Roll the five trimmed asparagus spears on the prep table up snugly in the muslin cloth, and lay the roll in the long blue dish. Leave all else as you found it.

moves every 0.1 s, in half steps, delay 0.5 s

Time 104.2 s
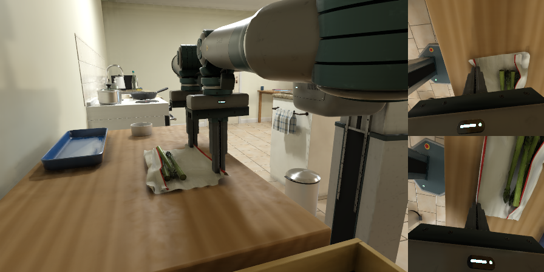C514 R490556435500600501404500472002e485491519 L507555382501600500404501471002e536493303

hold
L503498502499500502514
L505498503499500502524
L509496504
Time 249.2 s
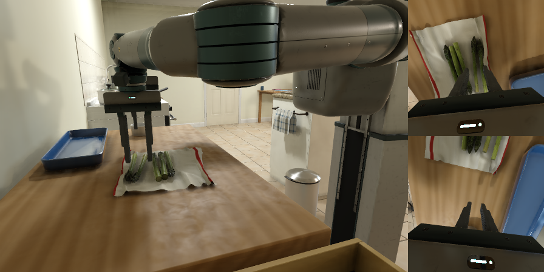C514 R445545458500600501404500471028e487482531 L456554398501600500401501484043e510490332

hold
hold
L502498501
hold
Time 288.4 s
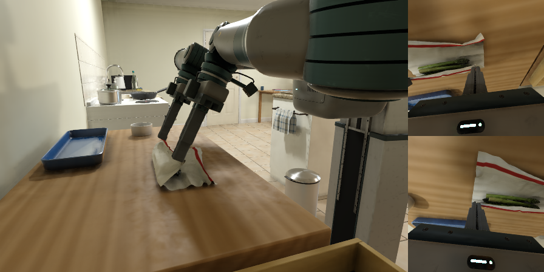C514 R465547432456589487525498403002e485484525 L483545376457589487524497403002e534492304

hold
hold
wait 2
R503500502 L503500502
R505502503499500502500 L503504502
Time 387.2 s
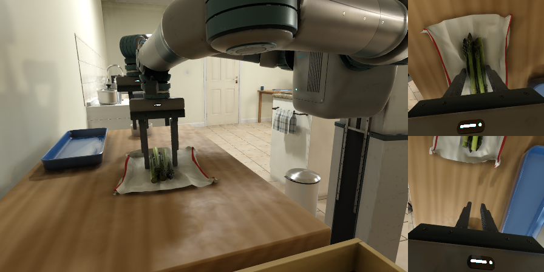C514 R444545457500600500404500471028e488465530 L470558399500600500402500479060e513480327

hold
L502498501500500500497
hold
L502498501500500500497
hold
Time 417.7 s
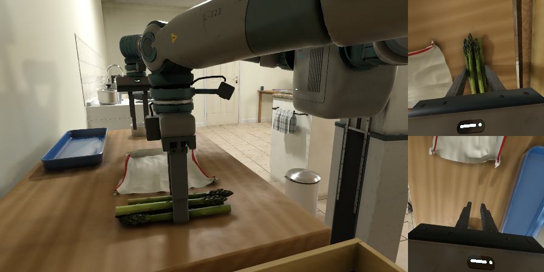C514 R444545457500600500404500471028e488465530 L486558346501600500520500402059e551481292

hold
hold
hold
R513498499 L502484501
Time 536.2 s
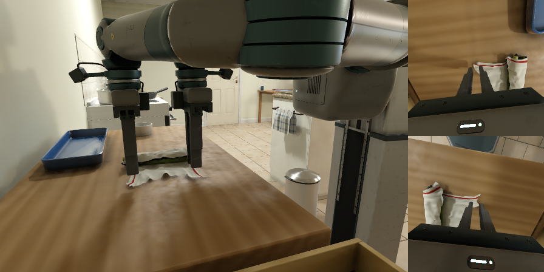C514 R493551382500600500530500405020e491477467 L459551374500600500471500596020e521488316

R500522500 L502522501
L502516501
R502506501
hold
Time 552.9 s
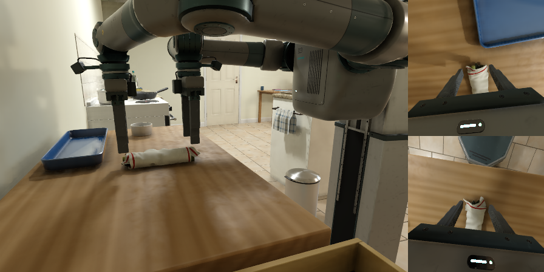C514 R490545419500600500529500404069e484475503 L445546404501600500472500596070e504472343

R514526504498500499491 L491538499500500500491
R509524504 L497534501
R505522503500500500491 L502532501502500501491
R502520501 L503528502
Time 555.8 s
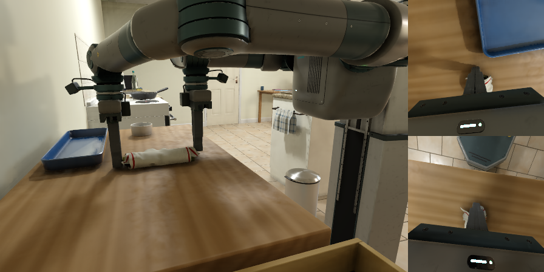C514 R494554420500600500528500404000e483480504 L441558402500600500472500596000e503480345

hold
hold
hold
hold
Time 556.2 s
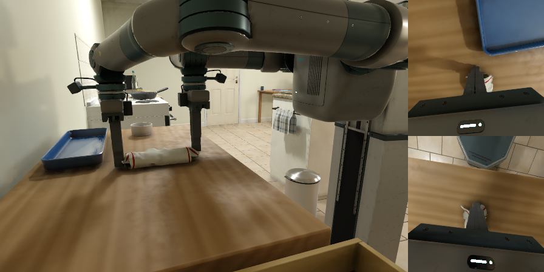C514 R493554420500600500529500404000e483481504 L442558402500600500472500596000e503478345

hold
hold
hold
hold
hold
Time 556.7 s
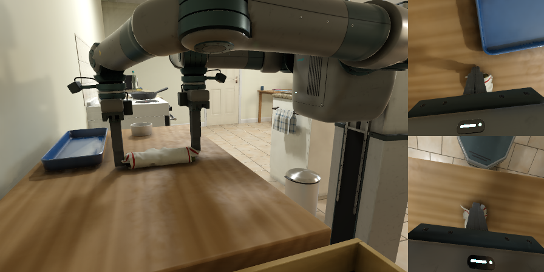C514 R493554420500600500528500404000e483481504 L442558402500600500472500596000e503478345

hold
hold
hold
hold
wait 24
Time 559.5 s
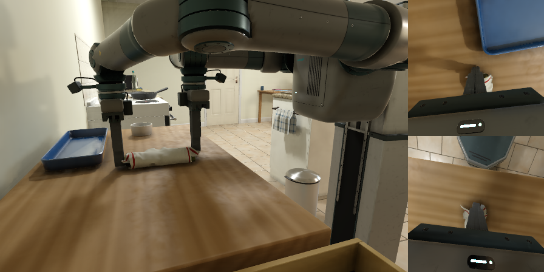C514 R493554420500600500528500404000e483481504 L442558402500600500472500596000e503478345

hold
hold
hold
hold
hold
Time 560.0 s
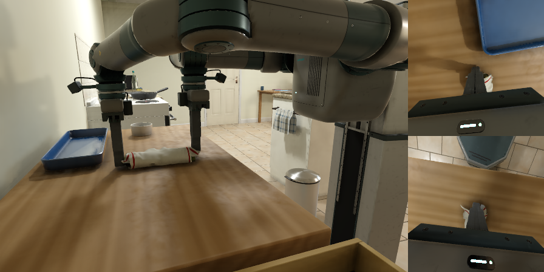C514 R493554420500600500528500404000e483481504 L442558402500600500472500596000e503478345

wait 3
R514498504 L494494498
R523494508500500500509 L486488496500500500509
R525480509 L483472493
R518464505500500500507 L484454492500498500513
R512452503 L491436489
R509450501500500500509 L497426486502498501507
R500464500 L506426480502496501500
R492478497500500500509 L512430472500496500506e511464483
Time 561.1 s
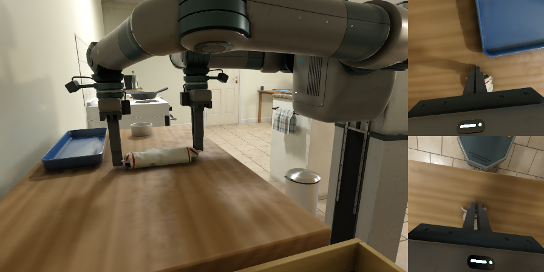C514 R495554421500600500529500404008e483481504 L441557402500600500472500596009e503478345

R481488492 L518434459500494500500e516464472
R473492489500500500508 L523438448500492500506e524466461
R468494486 L532442437500492500500e533468447
R465496484500500500509 L538446429500492500506
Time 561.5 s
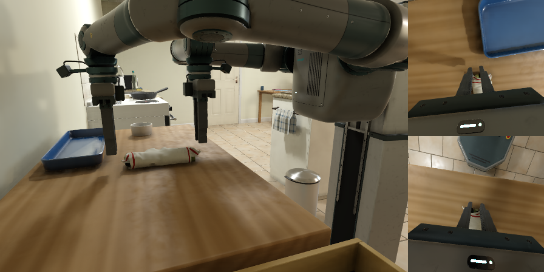C514 R496546421500600500528500404024e484477505 L439547400500600500471500596021e504474345

R463496483 L539450427498494499500
R462498482500500500505 L539456427499492497505
R461498483 L538462429499492497500
R462498484499500502505 L539466430500490500503
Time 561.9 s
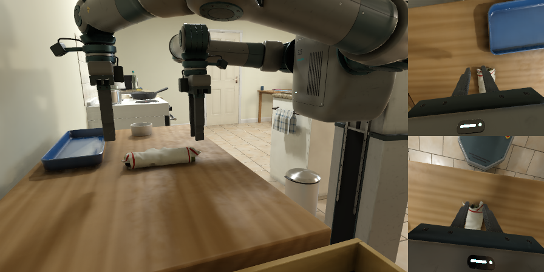C514 R493544420500600500528500404041e484475504 L442536392500600500467500594033e507467339

R464500486 L543468432500488500500
R464500486499500502505 L545470436500488500504e544488448
R461502486 L547474437498488499500
R460502485500500500504 L548478438498488499505
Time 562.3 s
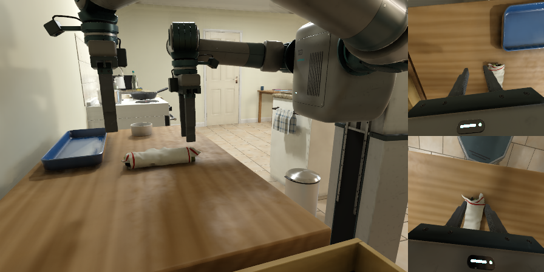C514 R486544416501600500528500404055e484475501 L448528380500600500463500593044e514463329

R460504485 L551482438498488499500
R459504482499500502505 L552484436500488500504
R458504484 L555488436501488498500
R461504483 L553492439501490498500
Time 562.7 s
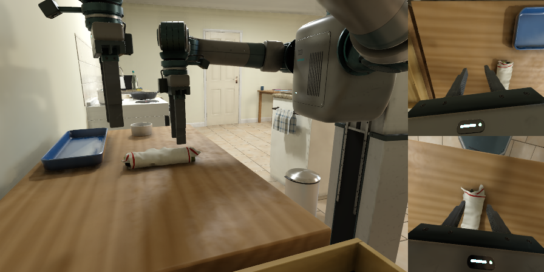C514 R480544413501600500528500404065e484476498 L455523368500600501457499590051e522461318

R472502488 L541496457499492497500e538502468
hold
hold
hold
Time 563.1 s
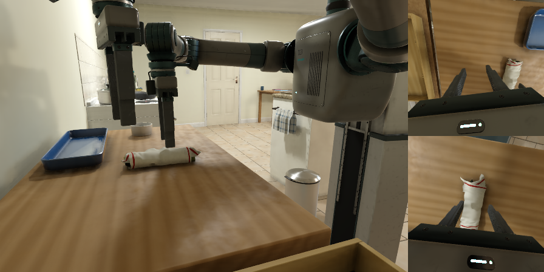C514 R473545410501600500528500404074e484477495 L463520357499600500451500587060e531460309

hold
hold
hold
hold
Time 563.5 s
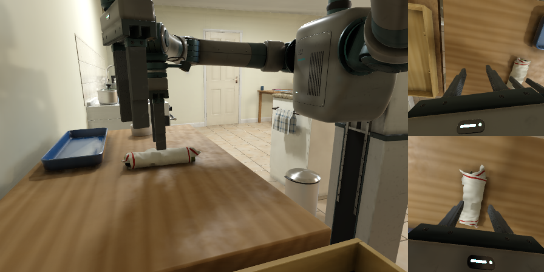C514 R468546408501600500529500404074e485478492 L469520350500600501447500585060e539461303

hold
hold
R504510501
R507522500
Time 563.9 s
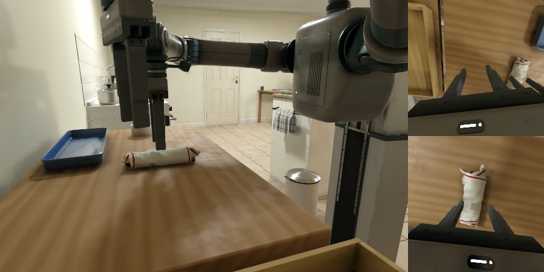C514 R468546408500600500528500404074e485478492 L469520350501600500447500585060e539461303

R506526502
R503522502
R502516504
R502514504
R502514504
R501516506
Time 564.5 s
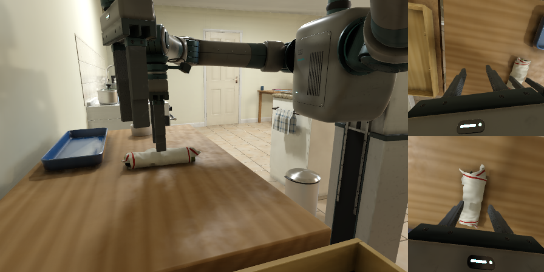C514 R468547408500600500528500404074e484479492 L469520350501600500447500585060e539461303

R503516507
R503514507
R501512506
R501510506
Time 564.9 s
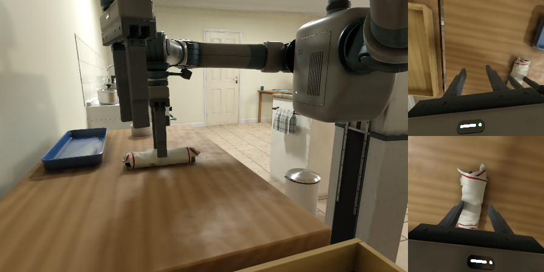C514 R468551408500600500528500404074e484481492 L469520350501600500447500585060e539461303

R502510504
R502510504
R501510503
R501508503
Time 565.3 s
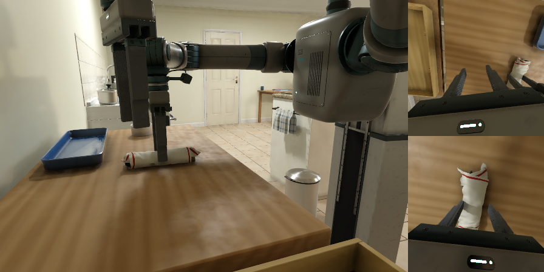C514 R469554408500600500528500404074e484482492 L469520350501600500447500585060e539461303

R501506503
R503502502
hold
hold
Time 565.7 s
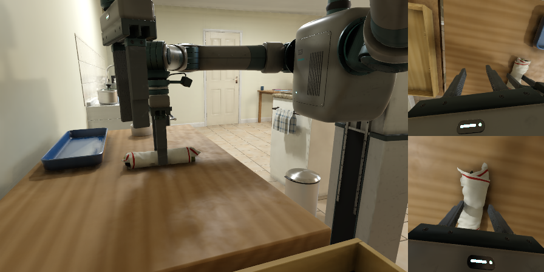C514 R468556409500600500528500404074e484484493 L469520350501600500447500585060e539461303

hold
hold
R501498506500500500497
R500498507
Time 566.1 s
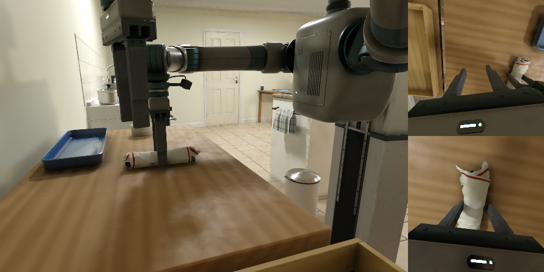C514 R468558409500600500528500404074e484485493 L469520350501600500447500585060e539461303

R499498509500500500497
R500498507
R500498507500500500497
R500498507
R499498509500500500497
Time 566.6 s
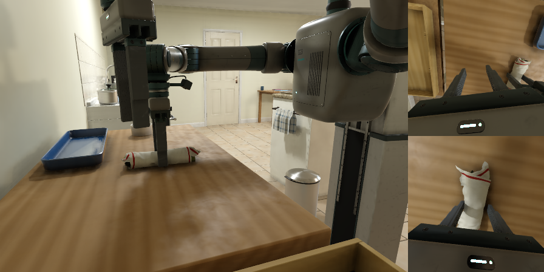C514 R468558409500600500528500404071e484485493 L469520350501600500447500585060e539461303

hold
R500498507500500500497
R501498506
R501498506500500500497
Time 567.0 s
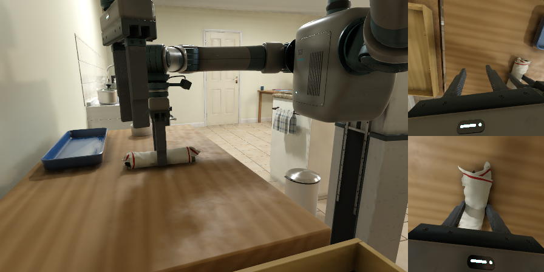C514 R468558410500600500528500404065e484485494 L469520350501600500447500585060e539461303

hold
R502498504500500500497
hold
R502498504500500500497
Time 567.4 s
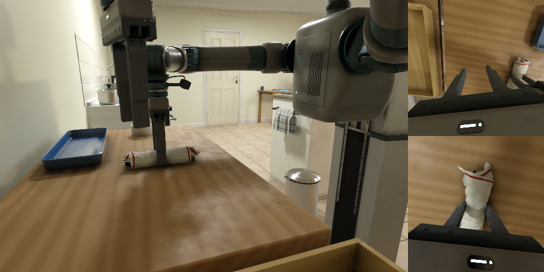C514 R468558411501600500528500404059e484485494 L469520350501600500447500585060e539461303

hold
R502498501
hold
hold
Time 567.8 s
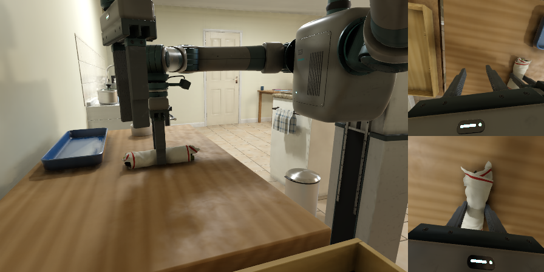C514 R468558411501600500529500404053e484485495 L469520350501600500447500585060e539461303

hold
hold
hold
hold
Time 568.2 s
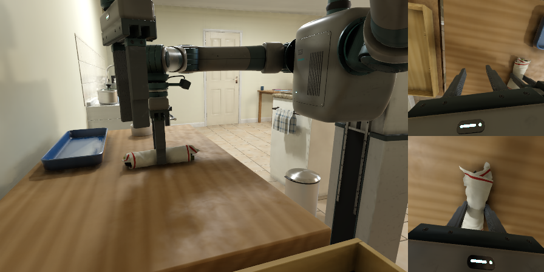C514 R467558411501600500528500404052e484485495 L469520350501600500447500585060e539461303

hold
hold
hold
hold
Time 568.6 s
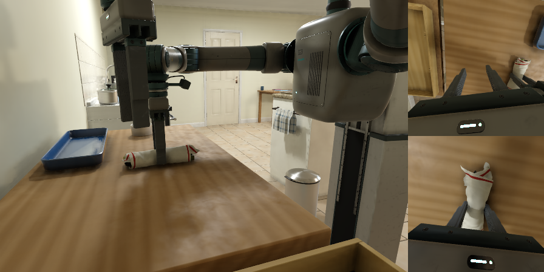C514 R467558411501600500528500404052e484485495 L469520350501600500447500585060e539461303

hold
hold
hold
hold
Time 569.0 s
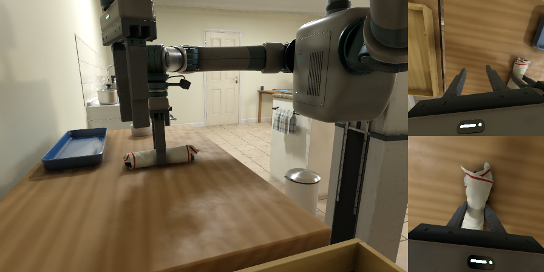C514 R467558411501600500528500404052e484485495 L469520350501600500447500585060e539461303

R501496503
R502494501
R502490501
R502488501
R503486502
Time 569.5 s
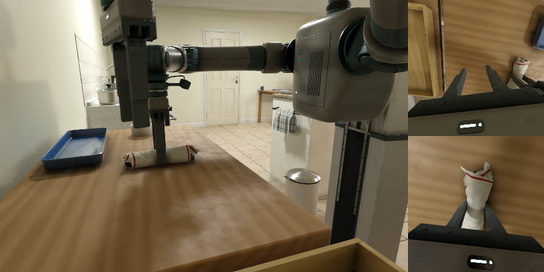C514 R468558411501600500528500404052e484485495 L469520350501600500447500585060e539461303

R502482501
R502478501
R501470503
R502466504
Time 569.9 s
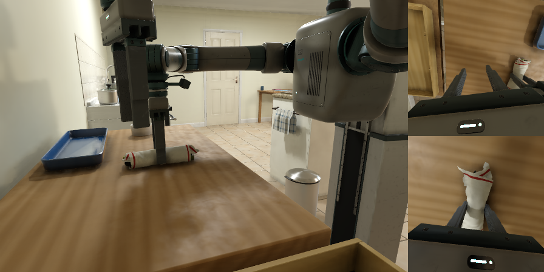C514 R467557411501600500528500404052e484484495 L469520350501600500447500585060e539461303

R502462504
R504462505
R502472504
hold
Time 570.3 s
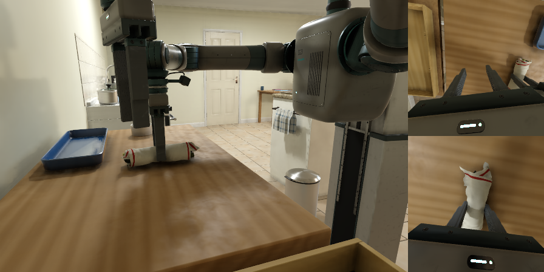C514 R467555411501600500528500404052e484483495 L469520350501600500447500585060e539461303

hold
hold
hold
hold
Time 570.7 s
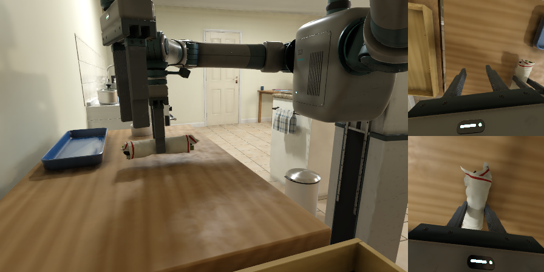C514 R467549411501600500529500404052e484480495 L469520350501600500447500585060e539461303

R503496502500500500497
hold
hold
R501498503500500500497
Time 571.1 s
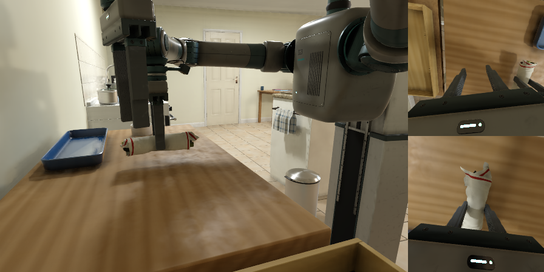C514 R467548412501600500528500404052e484479495 L469520350501600500447500585060e539461303

hold
R501500503499500502497
hold
R503498502
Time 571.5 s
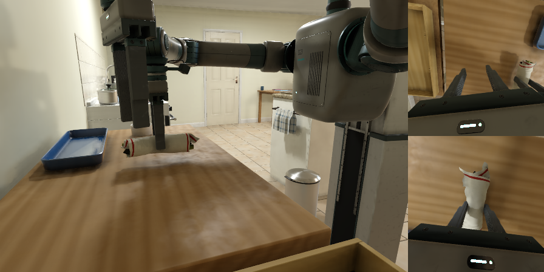C514 R467547412501600500528500404049e484479495 L469520350501600500447500585060e539461303

R503498502500500500500
hold
hold
hold
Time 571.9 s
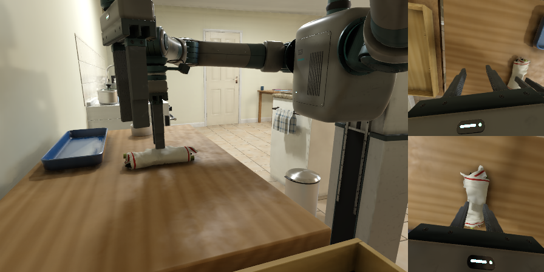C514 R467547412501600500529500404043e484479495 L469520350501600500447500585060e539461303

hold
hold
hold
hold
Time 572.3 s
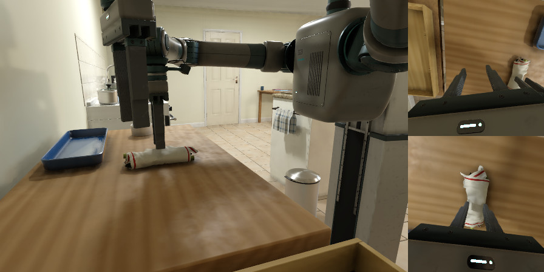C514 R467548412500600500529500404043e484479495 L469520350501600500447500585060e539461303

hold
hold
hold
hold
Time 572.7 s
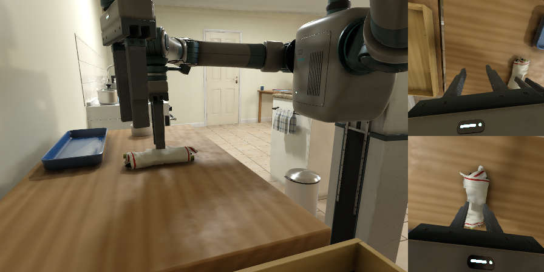C514 R467548412500600500529500404043e484479495 L469520350501600500447500585060e539461303

hold
hold
hold
R503484502499500504514 L487500516501504498505
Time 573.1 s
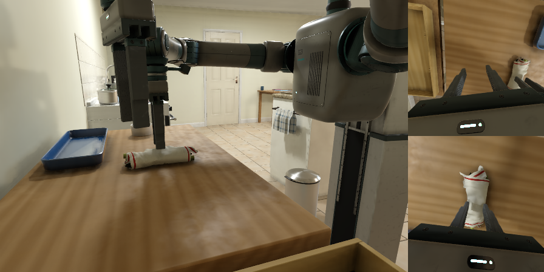C514 R467548412500600500529500404043e484479495 L469520350501600500447500585060e539461303

R507472504497500508528 L472504532503506495506
R510466507496500509500 L454508551505510489500
R513472509497500512503 L443512563506512484505
R516480508496500517500 L440518573507514483500
R519488508493500522500 L440522575507516483504
R523494508492500526500 L447526575507516486500e417516596
R527496511492500526505 L453526577507516486504
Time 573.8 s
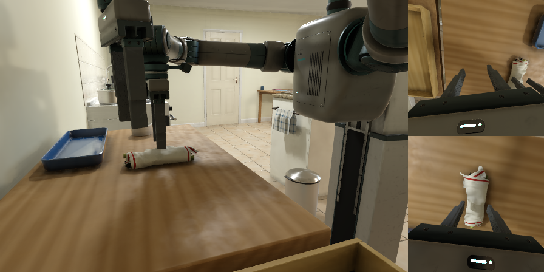C514 R468546412499600500529500404070e484477496 L467520352502600501448500586066e536461305

R531498511492500526500 L458526580506514484500
R533498512492500526503 L463526584507514483504
R537498513491500528500 L470528588508512481500
R540496512491500528503e501488513 L476530587508508481503
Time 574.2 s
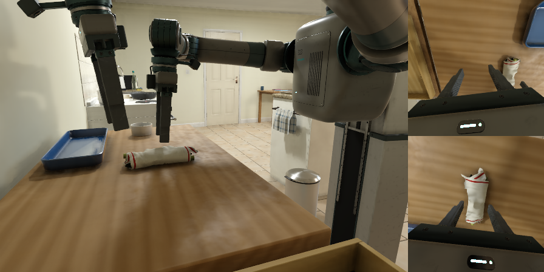C514 R470542413489599497529500404073e484474500 L457523363512599505455501589075e522463318

R544496513491500528500e502486504 L480534588508506481500
R548496515492500526503 L483536590509506479500
R552496516492498526500 L484538585508506481500
R555498518494500527503 L487538578507504483503
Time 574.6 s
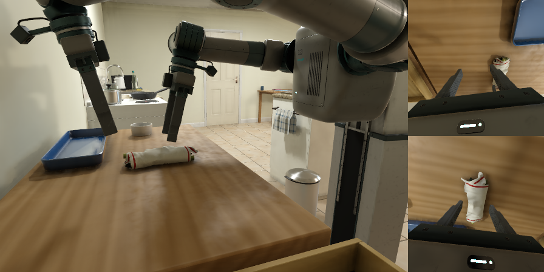C514 R474542414474596492528500404081e484472504 L449528376523597507464502593083e510466334

R560498518494500527500 L489532563506504484500
R563500518492500526500 L495524547505502489500
R544498513495500518500 L500514529502502494500
R526498508
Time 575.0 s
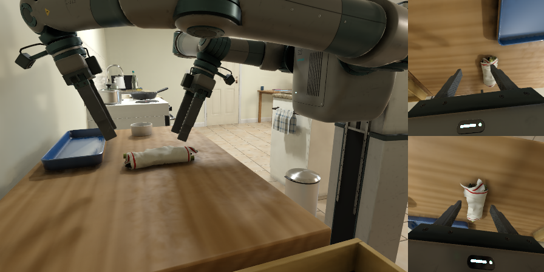C514 R481542416458590487528500404087e485469505 L444534390535593511468501595086e501473353

hold
hold
hold
L509498501
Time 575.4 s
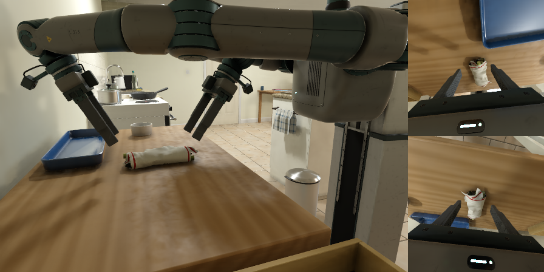C514 R490542419445582483529500404090e485469500 L441540402544588514470500595089e495480376

hold
hold
hold
R498502499502500494503 L510502499498500506503
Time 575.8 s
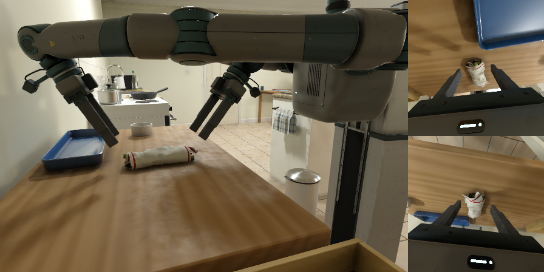C514 R493542420441579483529500404090e485469498 L440540403545588514471500596089e495481383

R492504497504498486500 L514504500498498511500
R489506495506498480494 L518504498496498514493e514480403
R487506494507498476500 L522504500495498518500
R486506493510498471500 L523504501493496522500
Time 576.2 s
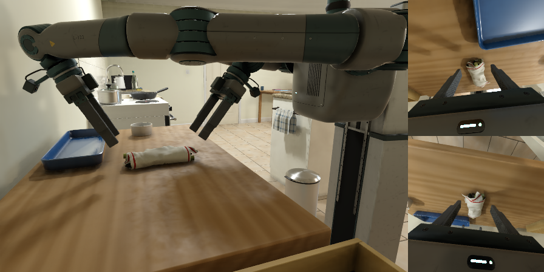C514 R493542420441579483529500404090e485469498 L440540404545588514471500596089e495481382

R483506493509496468500 L527506503493496524500
R481508492512496465497 L525506502492496526496
R481508492510496463500 L525508502494496527500
R482508491510498463500 L523508501492496526500
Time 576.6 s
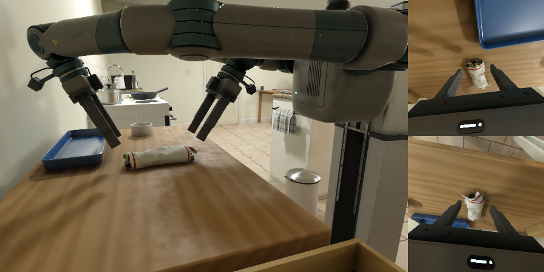C514 R492543420448584484529500404088e485469500 L442541403540591512470501596086e496479371

R484508492509498465500 L524506499493496524500
R484506492509496465500 L525506502493498524496
R484506492509496465500 L525506502493498524500
R484506492511496466503 L524506504492498526500
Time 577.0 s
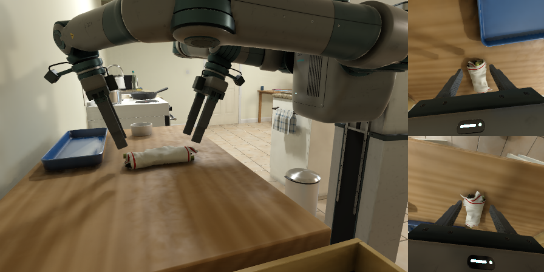C514 R489544418465593490531501405084e485470504 L446543404526596508468501595082e500475355

R487504494508498474500 L519504503494498520500
R494500498506500484495
R500500500502500494500
hold
